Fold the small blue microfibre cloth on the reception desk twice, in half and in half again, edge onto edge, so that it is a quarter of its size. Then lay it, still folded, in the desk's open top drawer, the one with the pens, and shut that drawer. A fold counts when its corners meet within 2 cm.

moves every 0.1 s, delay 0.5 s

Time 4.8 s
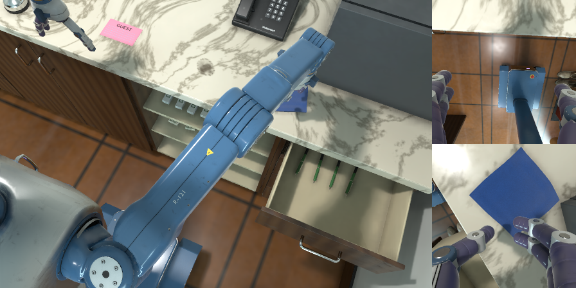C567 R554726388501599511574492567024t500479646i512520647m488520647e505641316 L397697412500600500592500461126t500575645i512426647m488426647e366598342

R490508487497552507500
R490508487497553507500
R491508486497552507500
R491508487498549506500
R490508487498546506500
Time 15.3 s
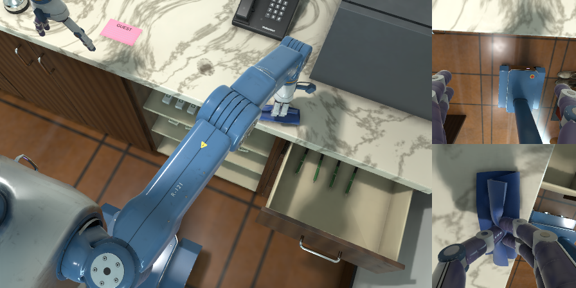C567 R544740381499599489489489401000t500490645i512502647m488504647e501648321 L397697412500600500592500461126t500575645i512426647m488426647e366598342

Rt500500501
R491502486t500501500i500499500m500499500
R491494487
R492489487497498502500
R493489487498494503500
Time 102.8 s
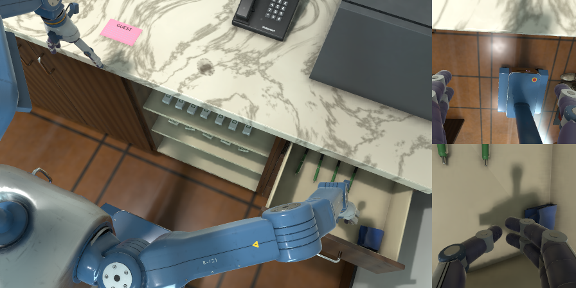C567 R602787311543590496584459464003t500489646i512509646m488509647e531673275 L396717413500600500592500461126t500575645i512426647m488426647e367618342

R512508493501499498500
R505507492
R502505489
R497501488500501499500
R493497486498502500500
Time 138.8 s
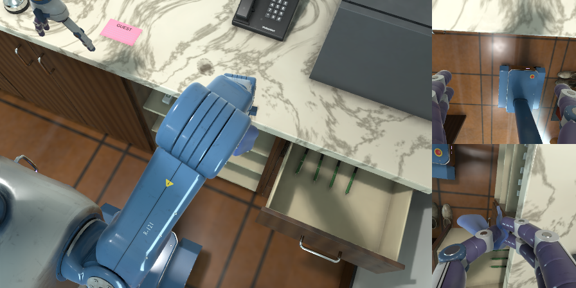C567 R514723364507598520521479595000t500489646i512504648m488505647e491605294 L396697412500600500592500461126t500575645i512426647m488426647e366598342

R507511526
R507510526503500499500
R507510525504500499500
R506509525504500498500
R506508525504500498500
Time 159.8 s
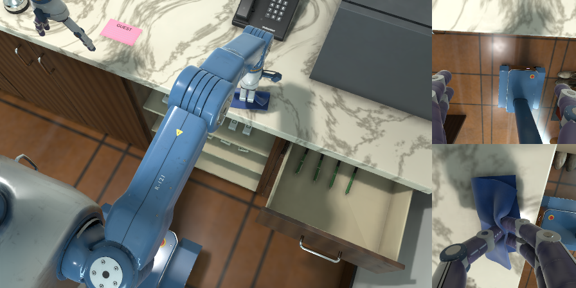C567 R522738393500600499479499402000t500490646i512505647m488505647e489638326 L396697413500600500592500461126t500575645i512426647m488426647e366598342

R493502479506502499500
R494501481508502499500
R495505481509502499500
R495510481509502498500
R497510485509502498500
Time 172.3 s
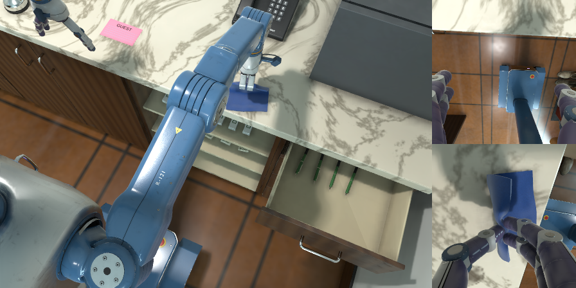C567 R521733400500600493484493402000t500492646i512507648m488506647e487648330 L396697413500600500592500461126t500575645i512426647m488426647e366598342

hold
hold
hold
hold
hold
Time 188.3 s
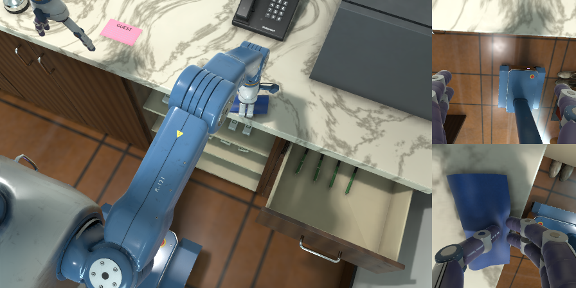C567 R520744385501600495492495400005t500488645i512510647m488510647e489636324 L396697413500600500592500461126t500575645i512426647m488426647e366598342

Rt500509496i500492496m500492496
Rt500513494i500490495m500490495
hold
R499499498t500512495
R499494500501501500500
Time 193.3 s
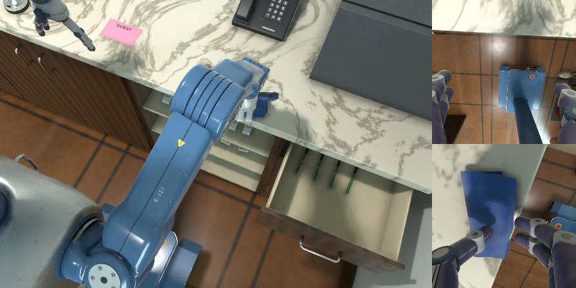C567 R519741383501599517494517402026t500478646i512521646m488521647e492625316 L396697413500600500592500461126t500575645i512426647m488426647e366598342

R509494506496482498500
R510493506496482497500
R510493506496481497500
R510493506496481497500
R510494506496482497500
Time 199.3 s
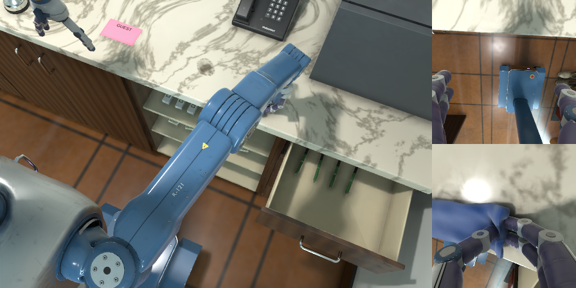C567 R535745387483599503599517498006t500484646i512507648m488508647e502651322 L396697412500600500592500461126t500575645i512426647m488426647e366598342

R490499489498500498500m500491496
R488488492499500494500i500491496
R484479495499500490500
R481476496499501488500
R478481495499500487500
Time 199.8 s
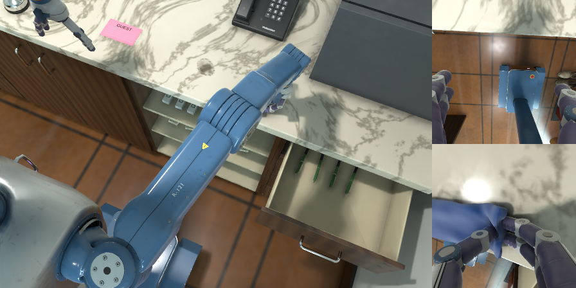C567 R535745387483599502599517498004t500484646i512505648m488506647e502651322 L396697412500600500592500461126t500575645i512426647m488426647e366598342

R480488495499500488500
R488493497
hold
R500499497500500500500
hold
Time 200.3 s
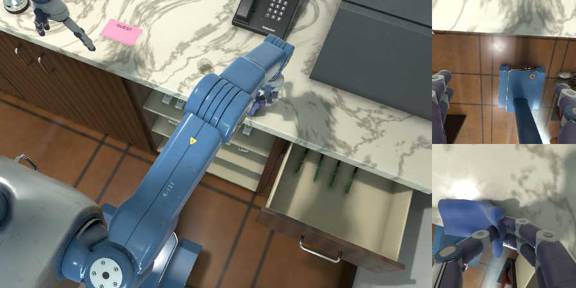C567 R530737388498600503600502497003t500485646i512505648m488506647e496637321 L396697412500600500592500461126t500575645i512426647m488426647e366598342

R499499497
hold
hold
hold
R499499498
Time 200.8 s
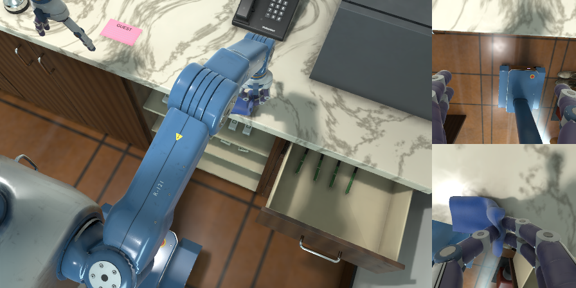C567 R526735388507600502600493498003t500485646i512505648m488506648e490630321 L397697413500600500592500461126t500575645i512426647m488426647e366598342

hold
hold
hold
R493500498500500496500
R486501499500500492500
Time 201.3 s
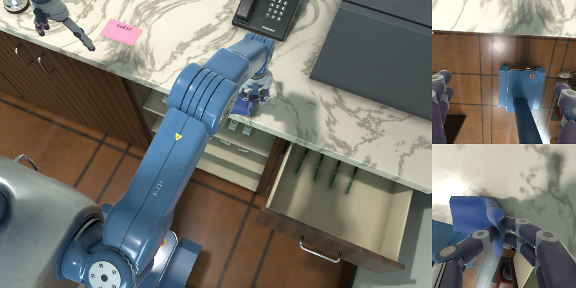C567 R526735388507600502600493498003t500485646i512505648m488506648e490630321 L396697413500600500592500461126t500575645i512426647m488426647e366598342

R480501500500500489500
R479501501500501489500
R482504500500500492500
R485508499500500495500
R489509498500500497500
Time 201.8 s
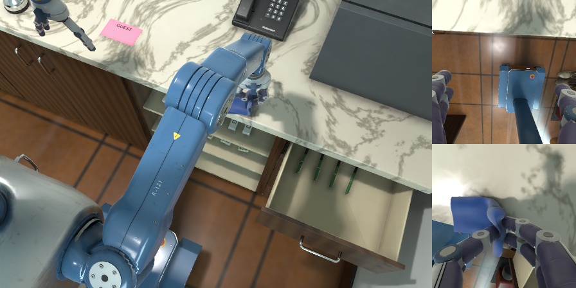C567 R524735388510599502600490498003t500485646i512505648m488506648e489630321 L397697412500600500592500461126t500575645i512426647m488426647e366598342

R491508498500500497500
R494504498
hold
hold
hold
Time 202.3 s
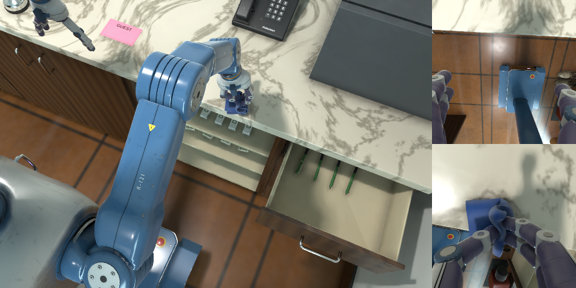C567 R516738389524597502597476498003t500486646i512505648m488506648e477627325 L396697413500600500592500461126t500575645i512426647m488426647e366598342

hold
hold
R499499498
hold
hold
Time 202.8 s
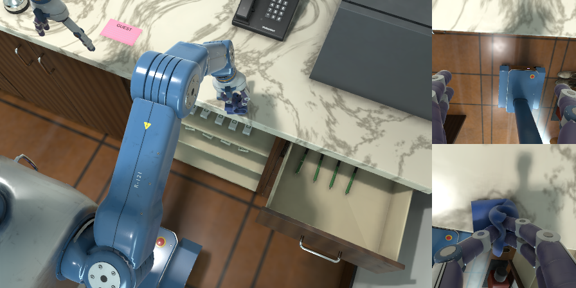C567 R514740389526597502597474498003t500486646i512505648m488506648e475628326 L396697412500600500592500461126t500575645i512426647m488426647e366598342

R497499498
R495499498
R493499498
R493499498
hold
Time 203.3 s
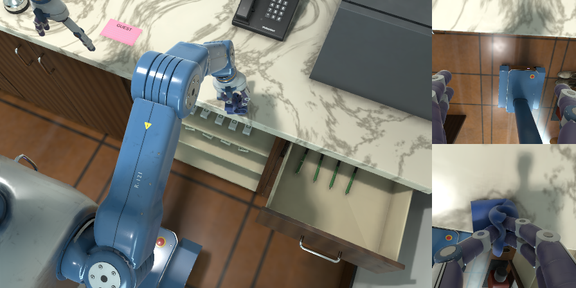C567 R514740389526597502597474498003t500486646i512505648m488506648e475628326 L396697413500600500592500461126t500575645i512426647m488426647e366598342

hold
hold
R498499498t500510496m500491496
R496498498t500506497i500497497m500497497
R495498498t500497499i500508499m500507499
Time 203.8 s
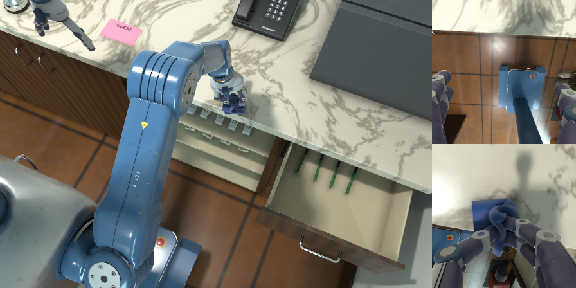C567 R512740389526597502597474498003t500486646i512505648m488506648e473628327 L396697413500600500592500461126t500575645i512426647m488426647e366598342

R496499499t500492500i500515499m500514499
R496499499t500491500i500516499m500514499
R496499498t500493501m500511500
R495499498t500497500i500505500m500505500
R495499499
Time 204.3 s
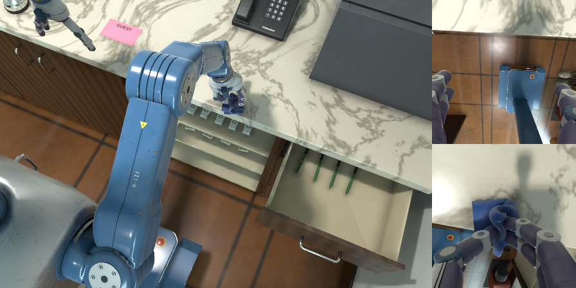C567 R511740389526597502597474498004t500486645i512506648m488507648e473627327 L397697413500600500592500461126t500575645i512426647m488426647e366598342

R495498499
R495498498
R493495498
R490491498
R488487498
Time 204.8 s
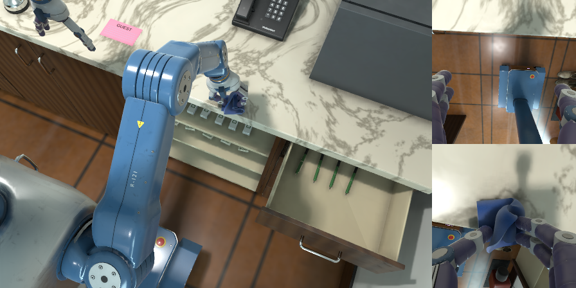C567 R510740389526597502597474498029t500476645i512522646m488522646e471627327 L396697413500600500592500461126t500575645i512426647m488426647e366598342

R489485498
R495481500
R501479500500500501500
R507481500499500502500
R510486500499500503500
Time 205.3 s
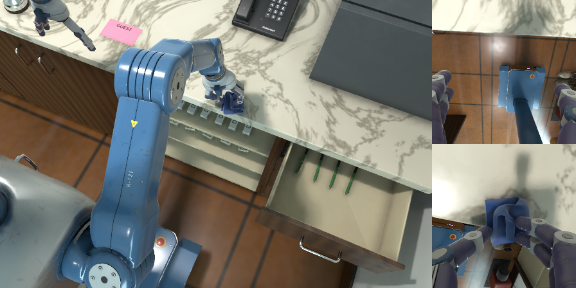C567 R506737389526597502597474498029t500476645i512522646m488522646e468626327 L397697413500600500592500461126t500575645i512426647m488426647e366598342

R507492500
hold
R499499499
hold
R499500498500500500500
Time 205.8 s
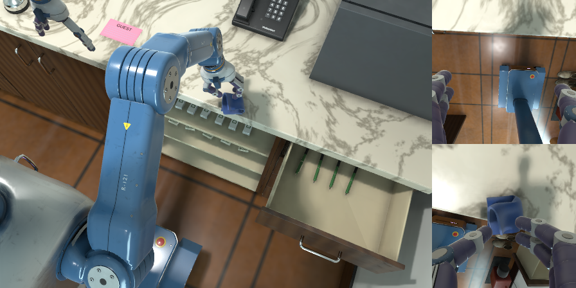C567 R506729389525597501597475498029t500476645i512522646m488522646e467621324 L396697412500600500592500461126t500575645i512426647m488426647e366598342

R501506495500500505500t500503499i500498499m500498499
R502513492500500510500t500502500i500498500m500498500
R503519490500500512500t500502500
R504520490501500512500t500505499i500496499m500496499
R502517493501500508500t500501500i500499500m500499500
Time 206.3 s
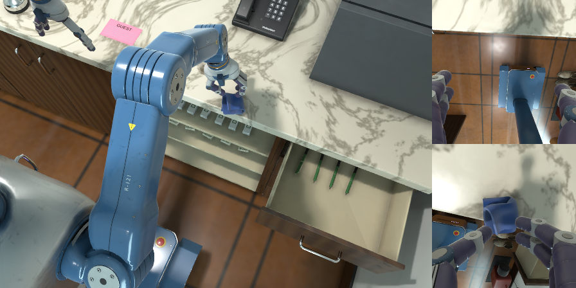C567 R508728390523597501597477498029t500476645i512522646m488522646e469621323 L396697413500600500592500461126t500575645i512426647m488426647e366598342

R500513496t500504499i500497499m500497499
R498510498t500498501i500501501m500501501
R498508498
R499504498500500500500
hold
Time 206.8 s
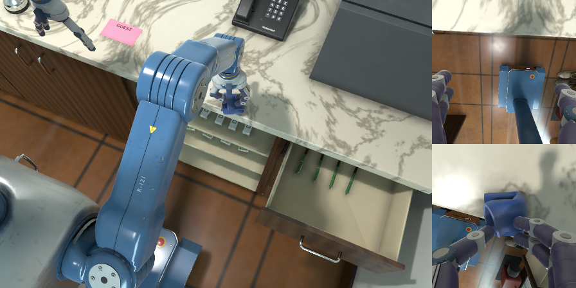C567 R509736387506600501600494498022t500481645i512519646m488519646e478625323 L397697413500600500592500461126t500575645i512426647m488426647e366598342

hold
hold
R498499499500500493500
R497500499500500488500
R496500499500500490500
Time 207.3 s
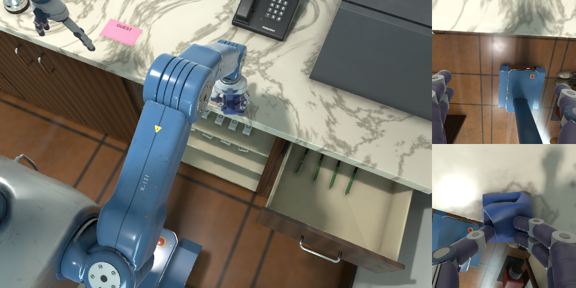C567 R509740387505600501600495498023t500479645i512520647m488520647e480628324 L396697413500600500592500461126t500575645i512426647m488426647e366598342

hold
hold
hold
hold
R499498499
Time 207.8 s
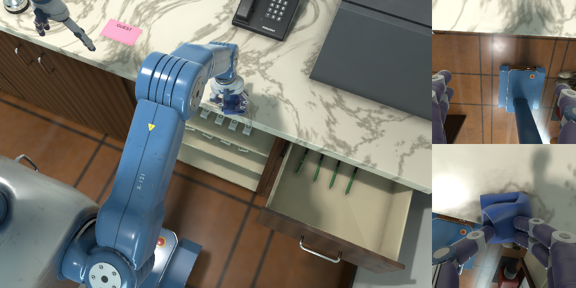C567 R509741387515599501599485498024t500479645i512520647m488520647e476627325 L396697412500600500592500461126t500575645i512426647m488426647e366598342

Rt500505500i500495500m500495500
R499499498500500499500
Rt500505500i500495500m500495500
Rt500505500i500495500m500495500
R499500498t500505500i500495500m500495500
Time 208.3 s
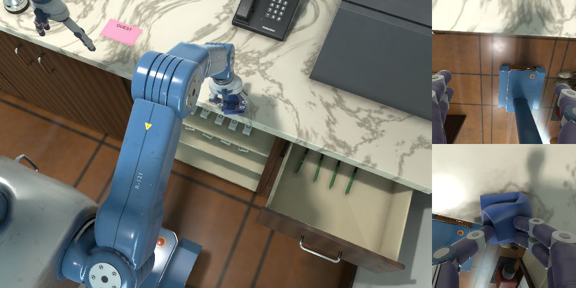C567 R509741387517599501599483497024t500479645i512520647m488520647e475627326 L397697412500600500592500461126t500575645i512426647m488426647e366598342

Rt500505500i500495500m500495500
Rt500505500i500495500m500495500
Rt500505500i500494500m500495500
Rt500505500i500494500m500494500
R499498498t500505500i500494500m500494500
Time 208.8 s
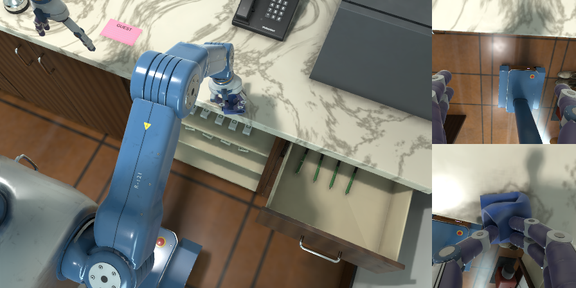C567 R509741387517598500598483497011t500486645i512514647m488514647e474627326 L396697412500600500592500461126t500575645i512426647m488426647e366598342

Rt500505500i500494500m500494500
Rt500505500i500494500m500494500
R500497498t500504498i500496498m500496498
R501493498500500502500t500508497i500493497m500493497
R503489498500500504500t500511495i500491496m500491496
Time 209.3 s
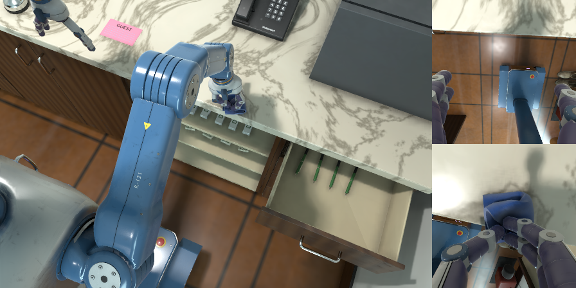C567 R509741387517598500598483497000t500493646i512506647m488506647e475627326 L396697412500600500592500461126t500575645i512426647m488426647e366598342

R504488498501499504500
R505489498501500504500
R505490497500500504500
R503492498500500503500
R501495498500500502500
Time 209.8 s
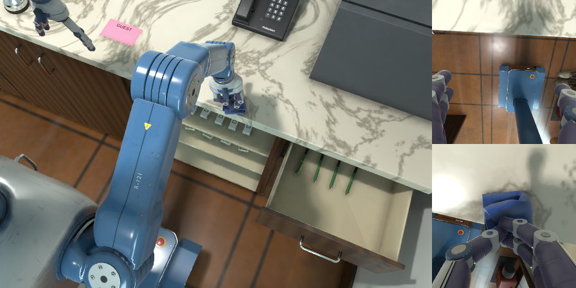C567 R509739387516599500599484497000t500496646i512502647m488502647e475627325 L396697413500600500592500461126t500575645i512426647m488426647e366598342

hold
hold
hold
R497497498500500499500
R494496498500500498500
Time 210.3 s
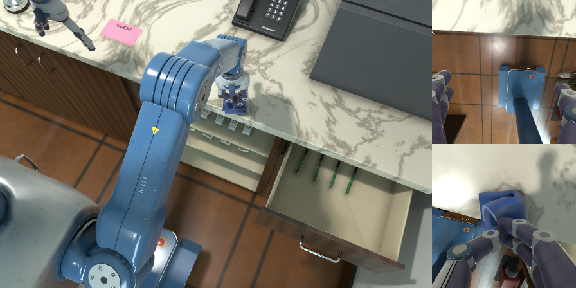C567 R512735387509600501600491498000t500497646i512501647m488502647e479625323 L396697412500600500592500461126t500575645i512426647m488426647e366598342

R492496499500500497500
R491498499500500497500
R491499498500500497500i500492496
R492500498500500498500
R495500498t500498500i500503500m500502500
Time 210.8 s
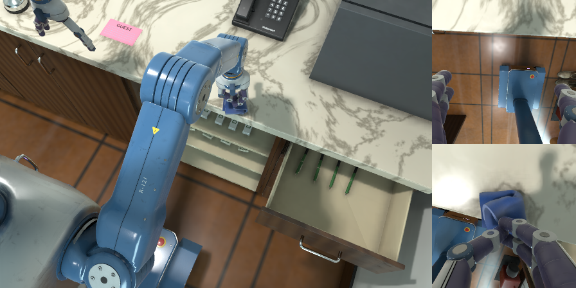C567 R511734387509600501600491497000t500497646i512501647m488502647e479625323 L397697413500600500592500461126t500575645i512426647m488426647e366598342

hold
Ri500502499m500502499
hold
hold
Rt500500499i500499500m500499500
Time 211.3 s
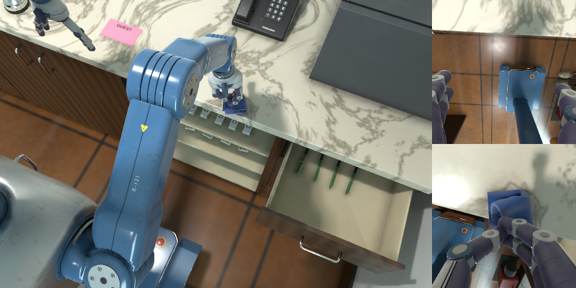C567 R507734387514599501599486498000t500497646i512501647m488502647e474623323 L396697413500600500592500461126t500575645i512426647m488426647e366598342

Rt500501500
Rt500501500
hold
Rt500499500i500500499m500500499
Ri500500499
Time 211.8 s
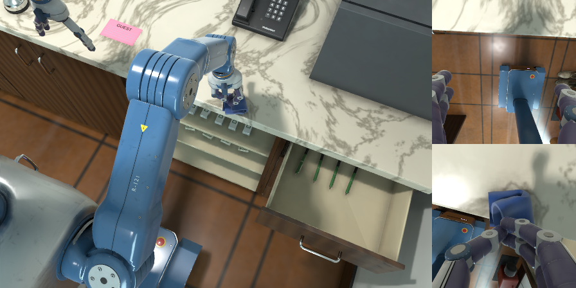C567 R507734387514599501599486497000t500496645i512504646m488504646e474623323 L396697413500600500592500461126t500575645i512426647m488426647e366598342

hold
Rt500501500i500499500m500499500
Rt500502500i500498500m500498500
hold
Rt500499500i500500499m500499500
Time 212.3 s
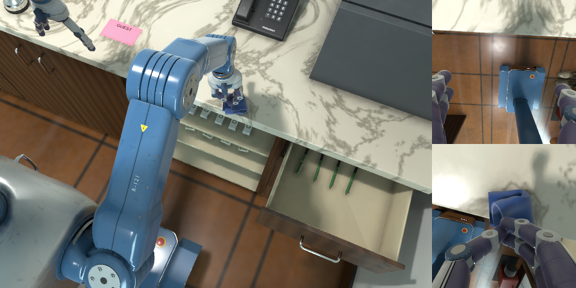C567 R507734387514599501599486497000t500496645i512504646m488504646e474623323 L396697413500600500592500461126t500575645i512426647m488426647e366598342

Rt500498500i500501500m500501500
hold
Rt500500499i500499500m500500499
Rt500501499m500499499
Rt500502499
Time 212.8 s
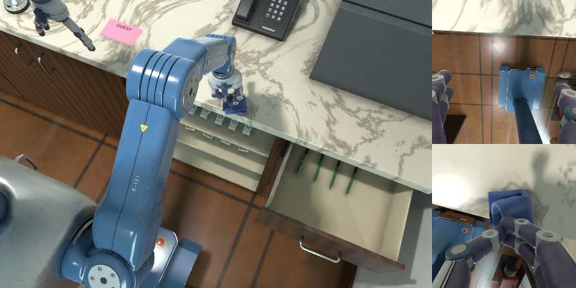C567 R507734387514599501599486497000t500496645i512504647m488504647e474623323 L396697413500600500592500461126t500575645i512426647m488426647e366598342

Ri500498499m500498499
R503499498500500501500
R512499496500500503500m500498500
R521500495500500505500
R528501494500500507500m500499500
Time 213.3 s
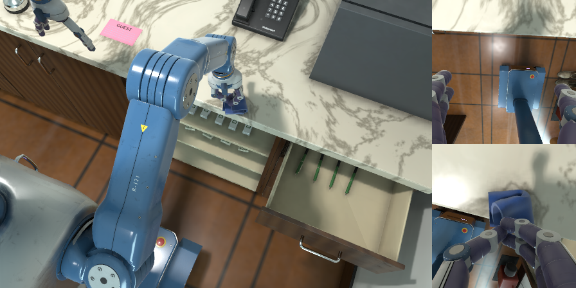C567 R507734387514599501599486497000t500496645i512504646m488504646e474623323 L396697413500600500592500461126t500575645i512426647m488426647e366598342

R528502494501500507500i500499500
R525505494501500506500t500501500
R518508495500500504500
R509512496
R503512498500500500500t500501500i500500499m500500499
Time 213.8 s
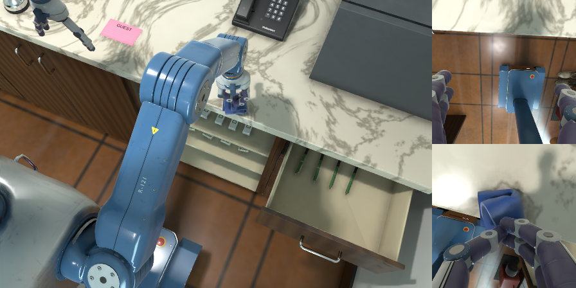C567 R513734386508600500600492497000t500496645i512503646m488503646e480625322 L396697413500600500592500461126t500575645i512426647m488426647e366598342

R498508498
R495503498t500504499i500496499m500496499
R493499498t500507498i500492499m500493499
R492497499t500510496i500490497m500490497
R491497499
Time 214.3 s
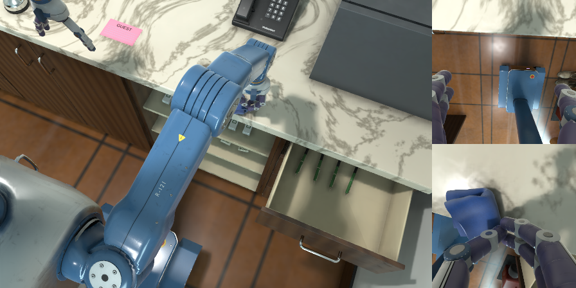C567 R523738385500600500600500497000t500496645i512503647m488503646e491631321 L397697412500600500592500461126t500575645i512426647m488426647e366598342

R491497499i500491496
R492497499
R492496499
R493494498
R493491498
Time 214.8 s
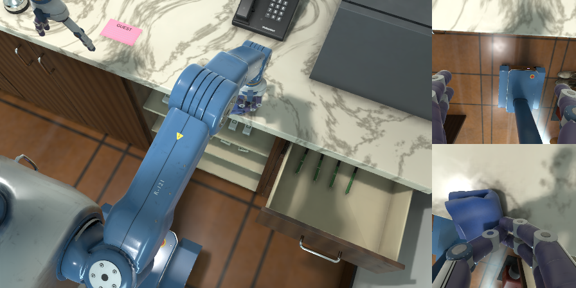C567 R520740385500600501600500498000t500497645i512502647m488502647e490632322 L396697412500600500592500461126t500575645i512426647m488426647e366598342

R493487499500500499500
R490483501500500496500
R482480503500500491500
R477480504500500489500
R476482504500500489500
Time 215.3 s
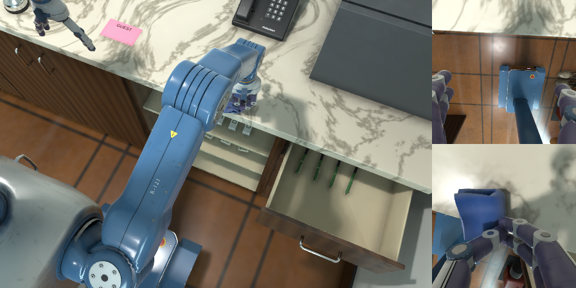C567 R517739386500600501600500498000t500497645i512502647m488502647e487630322 L396697413500600500592500461126t500575645i512426647m488426647e366598342

R483488503500500492500t500498500i500502500m500502500
R492494501
hold
hold
hold
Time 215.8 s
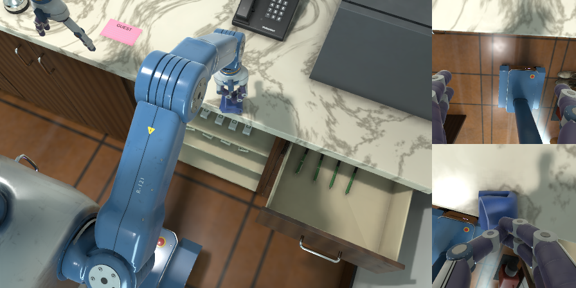C567 R509730388512599501599488498000t500497645i512502647m488502647e477623322 L396697412500600500592500461126t500575645i512426647m488426647e366598342

Rt500501500
Rm500499500
hold
Rt500499500m500500499
hold
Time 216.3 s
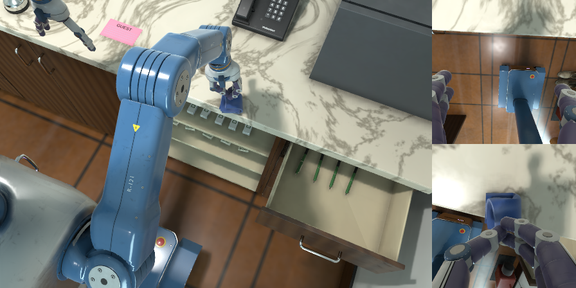C567 R507728389517598501598483498000t500495645i512504647m488504647e471621323 L397697413500600500592500461126t500575645i512426647m488426647e366598342

hold
Rt500501500i500499499m500499500
hold
hold
hold
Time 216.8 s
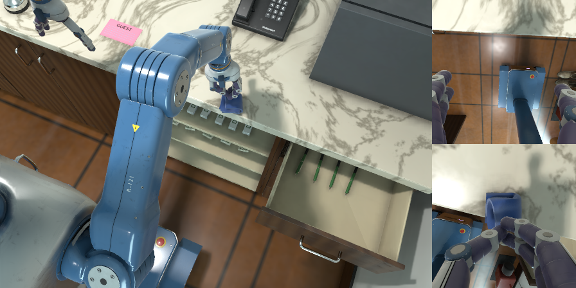C567 R507728389517598501598483498000t500495645i512504647m488504647e471621323 L397697413500600500592500461126t500575645i512426647m488426647e366598342

hold
hold
hold
hold
hold
